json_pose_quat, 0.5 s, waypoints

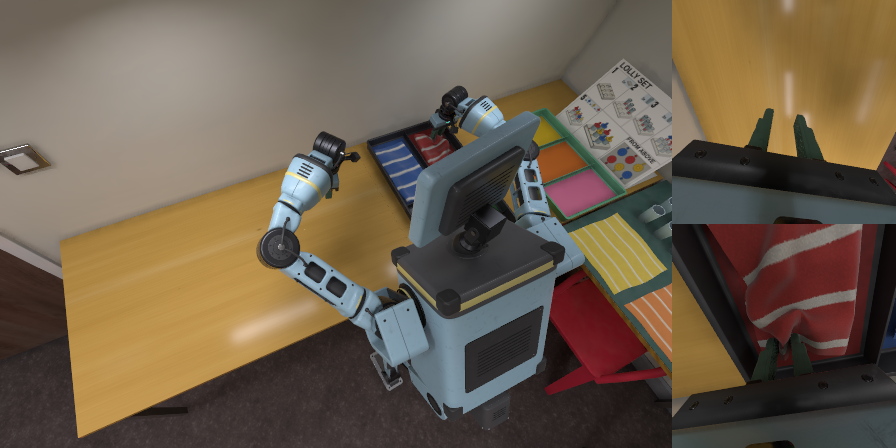R 692 -350 845, 7 0 -100, 0 100 0, 19. L 522 224 1001, 0 0 -100, -97 26 0, 30. Base. Camera -35 487 1943, 41 -22 -89, -41 -91 4
{"right": {"position": [0.692, -0.350, 0.845], "rotation": [0.035, 0.002, 0.999, -0.002], "gripper": 0.019}, "left": {"position": [0.522, 0.224, 1.001], "rotation": [0.000, 0.609, -0.793, -0.003], "gripper": 0.030}, "base": [0.000, 0.000, 0.000]}

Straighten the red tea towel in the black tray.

{"right": {"position": [0.693, -0.357, 0.846], "gripper": 0.033}}
